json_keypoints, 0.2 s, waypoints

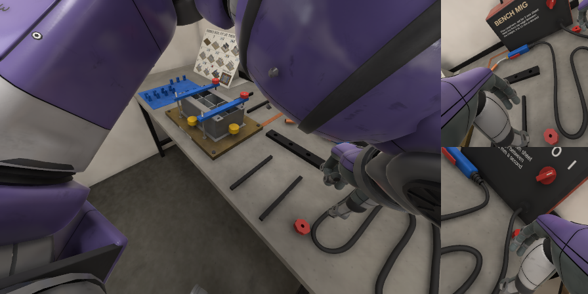R 603 -373 55, -1 0 -100, 100 1 -1, 47, tips 15 16 125, 24 78 126, 6 78 126, -10 40 66. L 385 -68 184, 0 1 -100, -100 -5 0, 46, tips 16 -16 125, 24 -77 126, 6 -77 126, -10 -40 66. Base. Camera 171 41 437, 60 36 -71, 52 -85 0
{"right": {"points": [603.6, -372.6, 175.5, 569.6, -373.0, 55.7, 636.4, -372.5, 55.3], "thumb": [15.2, 15.9, 124.8], "index": [23.7, 77.5, 125.7], "middle": [6.4, 77.9, 125.8], "ring": [-9.8, 40.3, 66.1]}, "left": {"points": [385.2, -69.3, 304.4, 352.5, -69.8, 184.3, 418.4, -66.7, 184.5], "thumb": [15.5, -16.4, 124.8], "index": [24.2, -77.4, 125.7], "middle": [6.3, -77.4, 125.8], "ring": [-9.9, -40.3, 66.2]}, "base": [0.0, 0.0, 0.000]}

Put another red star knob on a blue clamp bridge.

{"right": {"points": [604.2, -371.9, 175.7, 570.0, -372.3, 55.9, 637.1, -371.8, 55.5], "thumb": [15.4, 16.0, 124.8], "index": [23.5, 78.3, 125.6], "middle": [6.3, 78.0, 125.7], "ring": [-9.8, 40.3, 66.2]}, "left": {"points": [385.5, -68.8, 304.3, 352.8, -69.4, 184.2, 418.7, -66.2, 184.4], "thumb": [15.5, -16.6, 124.8], "index": [24.1, -76.7, 125.7], "middle": [6.2, -77.5, 125.8]}, "base": [-3.6, -9.7, 0.006]}
